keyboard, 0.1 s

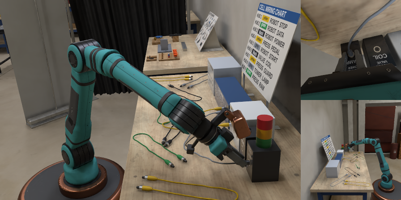R 233 547 823, 71 70 -2, 3 0 100, 24. Base. Camera 608, -3 37 93, 100 8 0

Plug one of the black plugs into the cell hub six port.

> a11 r9 w7 e2
